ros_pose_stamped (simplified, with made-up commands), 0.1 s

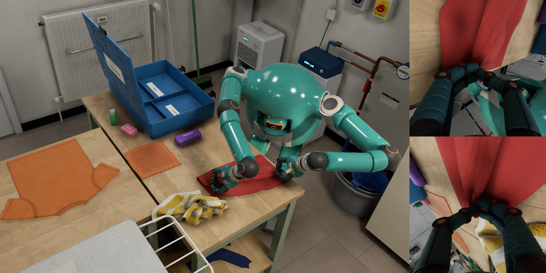R 606 -94 838, -16 -60 -78, 47 65 -59, 0, tips 0 -8 143, 12 7 144, -12 9 144. L 413 116 840, -31 -58 -76, -36 -67 65, 0, tips 0 5 142, 12 -6 144, -12 -6 144. Base. Camera 1546 273 1925, -70 -31 -64, -44 90 4
right_pose: {position: {x: 0.6058, y: -0.0939, z: 0.8378}, orientation: {x: 0.257, y: 0.909, z: -0.328, w: 0.004}}
right_gripper: {position: 0.0000}
right_thumb: {thumb_x: 0.0000, thumb_y: -0.0080, thumb_z: 0.1426}
right_index: {index_x: 0.0115, index_y: 0.0075, index_z: 0.1443}
right_middle: {middle_x: -0.0115, middle_y: 0.0088, middle_z: 0.1442}
left_pose: {position: {x: 0.4131, y: 0.1164, z: 0.8402}, orientation: {x: 0.909, y: -0.228, z: -0.085, w: 0.338}}
left_gripper: {position: 0.0000}
left_thumb: {thumb_x: 0.0000, thumb_y: 0.0054, thumb_z: 0.1418}
left_index: {index_x: 0.0115, index_y: -0.0060, index_z: 0.1437}
left_middle: {middle_x: -0.0115, middle_y: -0.0055, middle_z: 0.1436}
base: {forward: 0.0000, left: 0.0000, turn_left: 0.000}

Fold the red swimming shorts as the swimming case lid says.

right_pose: {position: {x: 0.6068, y: -0.0934, z: 0.8336}, orientation: {x: 0.257, y: 0.907, z: -0.335, w: 0.004}}
right_thumb: {thumb_x: 0.0000, thumb_y: 0.0168, thumb_z: 0.1267}
right_index: {index_x: 0.0115, index_y: -0.0118, index_z: 0.1344}
right_middle: {middle_x: -0.0115, middle_y: -0.0107, middle_z: 0.1343}
left_pose: {position: {x: 0.4155, y: 0.1175, z: 0.8314}, orientation: {x: 0.908, y: -0.226, z: -0.087, w: 0.342}}
left_thumb: {thumb_x: 0.0000, thumb_y: -0.0176, thumb_z: 0.1268}
left_index: {index_x: 0.0115, index_y: 0.0119, index_z: 0.1347}
left_middle: {middle_x: -0.0115, middle_y: 0.0119, middle_z: 0.1343}
base: {forward: 0.0000, left: 0.0001, turn_left: 0.000}
